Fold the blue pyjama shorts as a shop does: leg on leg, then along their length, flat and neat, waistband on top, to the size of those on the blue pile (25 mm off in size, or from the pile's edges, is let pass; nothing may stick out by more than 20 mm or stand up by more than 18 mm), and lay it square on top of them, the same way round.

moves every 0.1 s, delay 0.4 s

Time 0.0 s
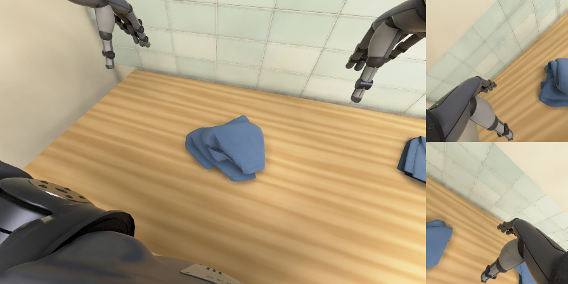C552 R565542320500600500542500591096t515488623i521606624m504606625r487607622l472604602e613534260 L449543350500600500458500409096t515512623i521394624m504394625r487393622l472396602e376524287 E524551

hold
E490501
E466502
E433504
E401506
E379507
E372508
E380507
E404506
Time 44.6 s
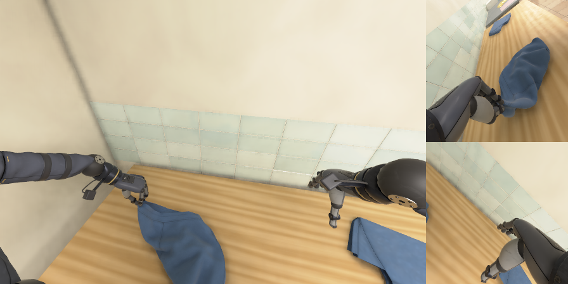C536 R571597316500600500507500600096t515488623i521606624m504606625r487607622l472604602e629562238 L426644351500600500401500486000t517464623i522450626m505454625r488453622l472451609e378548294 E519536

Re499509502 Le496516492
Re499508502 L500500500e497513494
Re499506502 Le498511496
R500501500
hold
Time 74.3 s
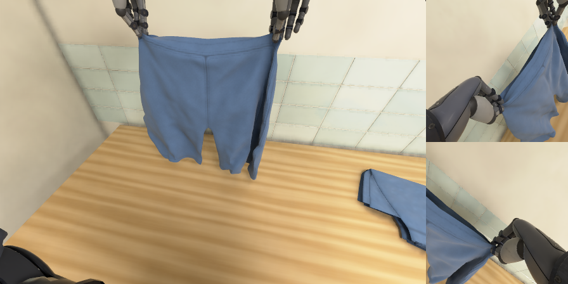C542 R534517360501599517510483598000t515539624i521551626m503548626r488547622l472549609e582513279 L453517375511598513437518424000t516463623i522450626m505454625r488453622l472451609e393505289 E517541

hold
hold
hold
hold
hold
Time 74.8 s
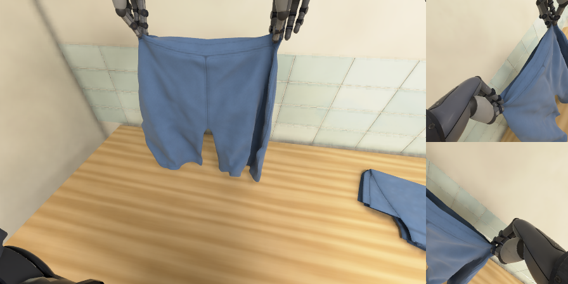C542 R534517360501599517510483598000t515539624i521551626m503548626r488547622l472549609e582513279 L453517375511598513437517424000t516463623i522450626m505454625r488453622l472451609e393505289 E517541

hold
hold
hold
hold
hold
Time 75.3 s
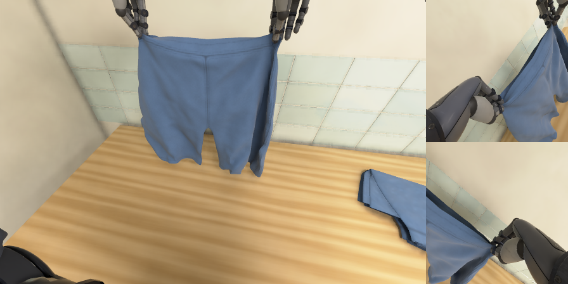C542 R534517360501599517510483598000t515539624i521551626m503548626r488547622l472549609e582513279 L453517375511598513437517424000t516463623i522450626m505454625r488453622l472451609e393505289 E517541

hold
hold
hold
hold
hold
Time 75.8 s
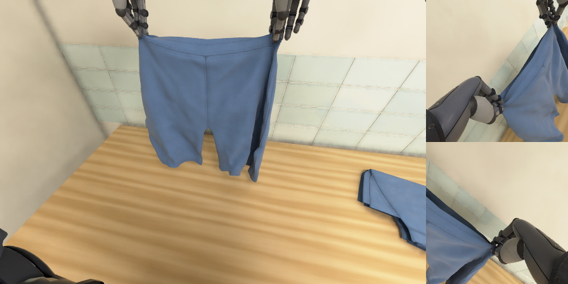C542 R534517360501599517510483598000t515539624i521551626m503548626r488547622l472549609e582513279 L453517375511598513437517424000t516463623i522450626m505454625r488453622l472451609e393505289 E517541

hold
hold
hold
hold
hold
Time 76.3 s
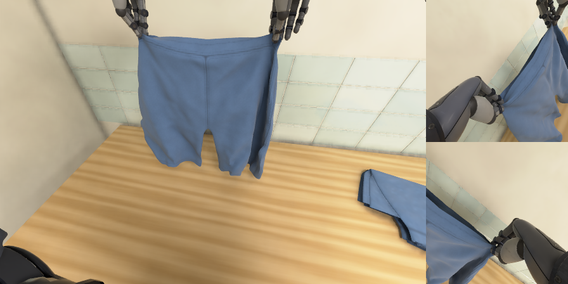C542 R534517360501599517510483598000t515539624i521551626m503548626r488547622l472549609e582513279 L453517375511598513437517424000t516463623i522450626m505454625r488453622l472451609e393505289 E517541

hold
hold
hold
hold
hold
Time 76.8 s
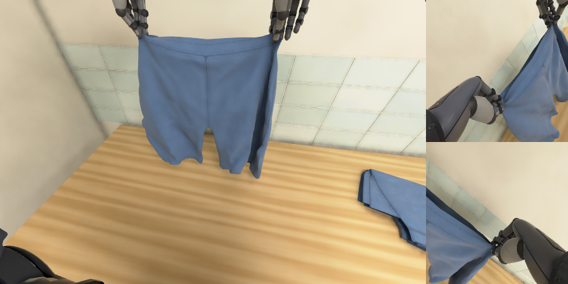C542 R534517360501599517510483598000t515539624i521551626m503548626r488547622l472549609e582513279 L453517375511598513437517424000t516463623i522450626m505454625r488453622l472451609e393505289 E517541

hold
hold
hold
hold
hold
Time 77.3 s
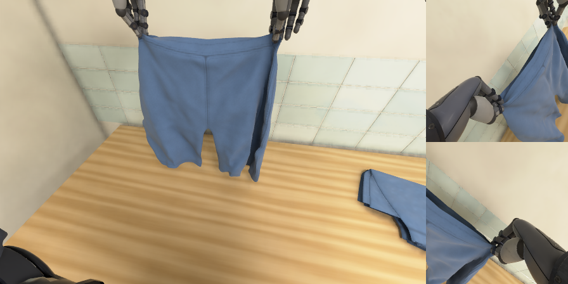C542 R534517360501599517510483598000t515539624i521551626m503548626r488547622l472549609e582513279 L453517375511598513437517424000t516463623i522450626m505454625r488453622l472451609e393505289 E517541

hold
hold
hold
hold
hold
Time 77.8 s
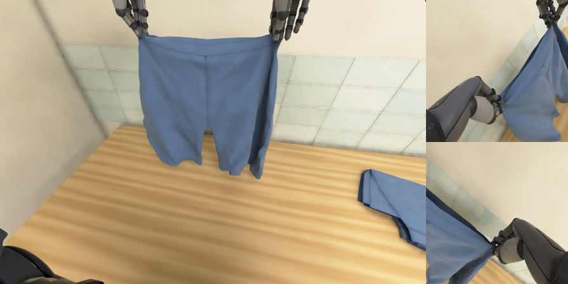C542 R534517360501599517510483598000t515539624i521551626m503548626r488547622l472549609e582513279 L453517375511598513437517424000t516463623i522450626m505454625r488453622l472451609e393505289 E517541

hold
hold
hold
hold
hold
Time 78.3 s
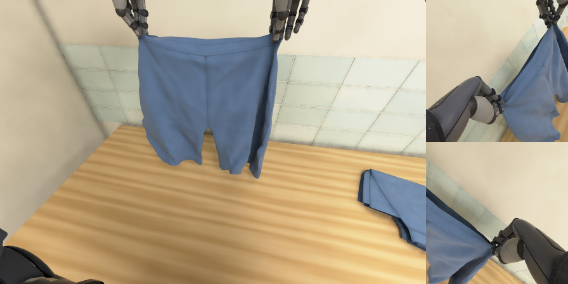C542 R534517360501599517510483598000t515539624i521551626m503548626r488547622l472549609e582513279 L453517375511598513437517424000t516463623i522450626m505454625r488453622l472451609e393505289 E517541

hold
hold
hold
hold
hold
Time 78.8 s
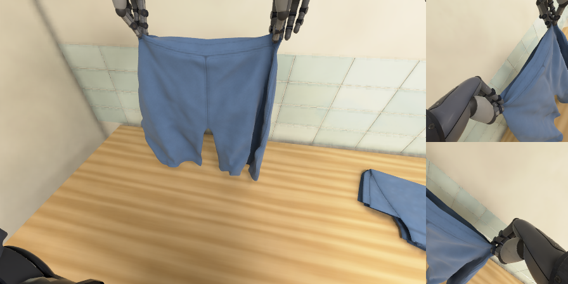C542 R534517360501599517510483598000t515539624i521551626m503548626r488547622l472549609e582513279 L453517375511598513437517424000t516463623i522450626m505454625r488453622l472451609e393505289 E517541

hold
hold
hold
hold
hold
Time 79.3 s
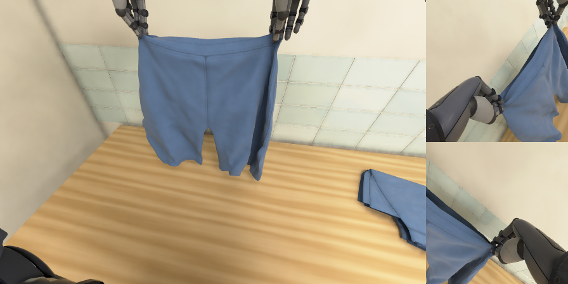C542 R534517360501599517510483598000t515539624i521551626m503548626r488547622l472549609e582513279 L453517375511598513437517424000t516463623i522450626m505454625r488453622l472451609e393505289 E517541

hold
hold
hold
hold
hold
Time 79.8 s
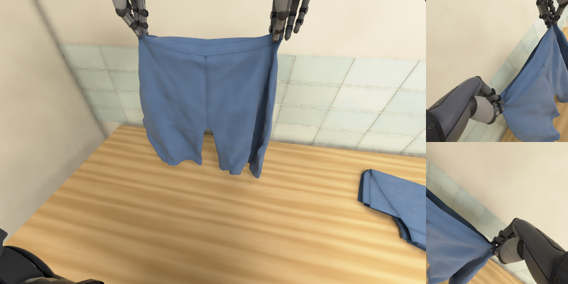C542 R534517360501599517510483598000t515539624i521551626m503548626r488547622l472549609e582513279 L453517375511598513437517424000t516463623i522450626m505454625r488453622l472451609e393505289 E517541

hold
hold
hold
hold
hold
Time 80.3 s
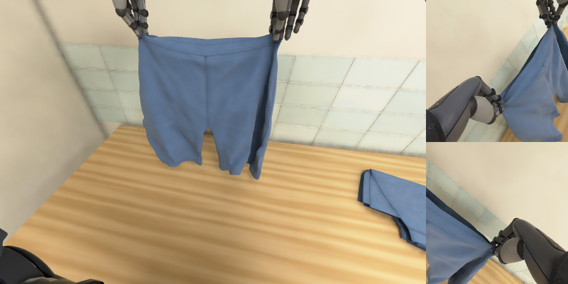C542 R534517360501599517510483598000t515539624i521551626m503548626r488547622l472549609e582513279 L453517375511598513437517424000t516463623i522450626m505454625r488453622l472451609e393505289 E517541

hold
hold
hold
hold
hold
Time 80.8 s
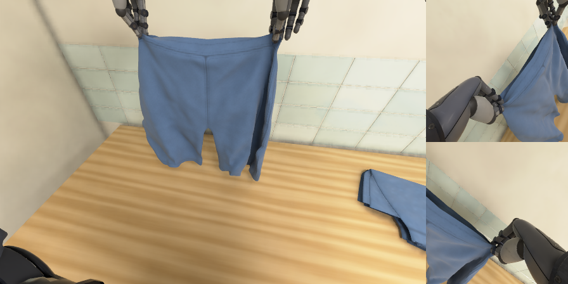C542 R534517360501599517510483598000t515539624i521551626m503548626r488547622l472549609e582513279 L453517375511598513437517424000t516463623i522450626m505454625r488453622l472451609e393505289 E517541

hold
hold
hold
hold
hold
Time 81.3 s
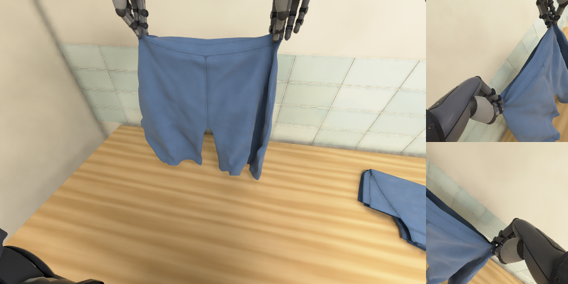C542 R534517360501599517510483598000t515539624i521551626m503548626r488547622l472549609e582513279 L453517375511598513437517424000t516463623i522450626m505454625r488453622l472451609e393505289 E517541

hold
hold
hold
hold
hold
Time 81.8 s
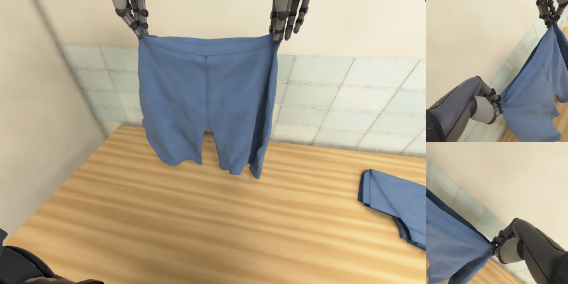C542 R534517360501599517510483598000t515539624i521551626m503548626r488547622l472549609e582513279 L453517375511598513437517424000t516463623i522450626m505454625r488453622l472451609e393505289 E517541

hold
hold
hold
hold
hold
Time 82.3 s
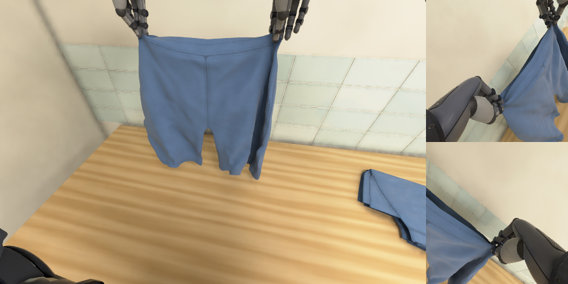C542 R534517360501599517510483598000t515539624i521551626m503548626r488547622l472549609e582513279 L453517375511598513437517424000t516463623i522450626m505454625r488453622l472451609e393505289 E517541

hold
hold
hold
hold
hold
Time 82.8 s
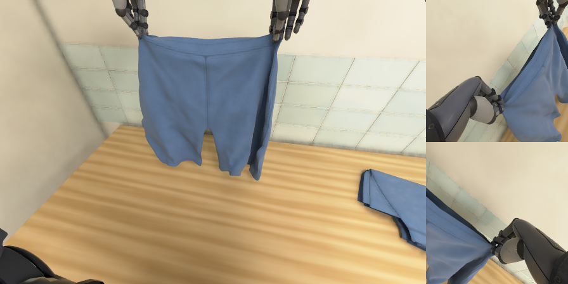C542 R534517360501599517510483598000t515539624i521551626m503548626r488547622l472549609e582513279 L453517375511598513437517424000t516463623i522450626m505454625r488453622l472451609e393505289 E517541

hold
hold
hold
hold
hold
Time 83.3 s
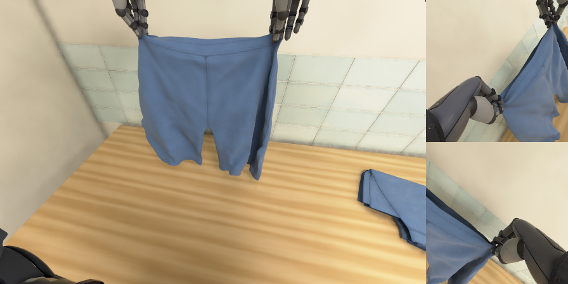C542 R534517360501599517510483598000t515539624i521551626m503548626r488547622l472549609e582513279 L453517375511598513437517424000t516463623i522450626m505454625r488453622l472451609e393505289 E517541

hold
hold
hold
hold
R508499507501501500500 L508499510501499500500
